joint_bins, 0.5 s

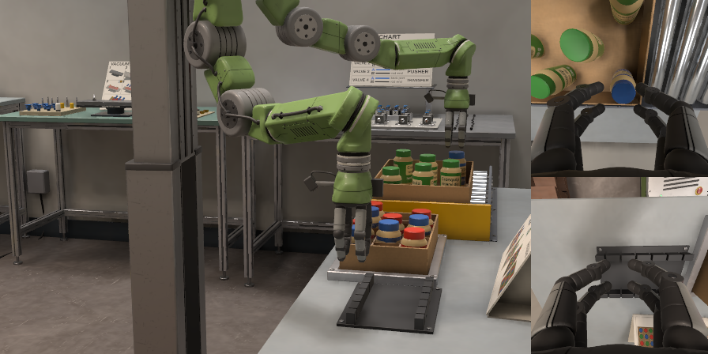R joints 41 -14 40 75 136 125 11, 364 -440 62, 0 -1 -100, 9 100 -1, 24, tips 19 -20 146, 18 20 146, -18 20 146, -18 -20 147. L joints 28 39 24 29 143 113 20, 592 463 134, -1 -1 -100, 10 99 -1, 44, tips 19 30 146, 18 -30 146, -18 -30 146, -18 30 146. Torso joints 847. Base. Camera 454 -1881 474, -17 97 -19, 99 17 -1

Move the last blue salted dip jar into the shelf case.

128 128 128 128 128 128 128 49 128 128 128 128 128 128 128 128 128 128 128 128 130 141 114 121 135 116 132 88 128 128 128 128 128 128 128 128 128 128 128 128 128 128 128 128
